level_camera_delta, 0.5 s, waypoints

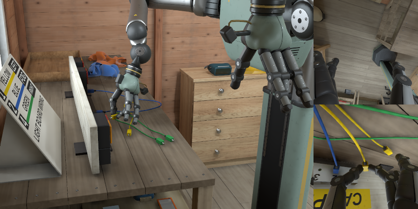R -138 482 1249, -36 86 -37, 70 -1 -71, 9, tips 0 -14 145, 23 78 145, 0 12 146, -23 77 145. L 196 216 681, 0 100 0, -40 0 92, 126, tips 0 76 145, 23 -101 130, 0 -74 147, -23 -101 130. Base. Camera 541, 0 34 94, 100 -1 0

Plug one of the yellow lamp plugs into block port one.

R493500514499536500491t500510496i500501500m500485494r500500500 L500500500t500500500i500498498r500498498 B500500500
